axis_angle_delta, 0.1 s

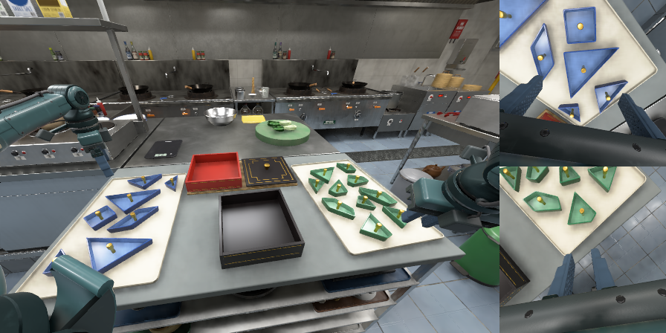R 476 -212 1018, 42 0 -91, 0 -100 0, 25. L 395 643 1010, 1 0 -100, 50 87 0, 110. Base. Head 21 33. Camera 112 32 1318, 78 30 -55, 36 -93 0

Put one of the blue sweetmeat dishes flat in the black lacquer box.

right position: 0.0 0.0 0.0
left position: 0.3 -0.1 -0.6
base: 0.0 0.0 0.0
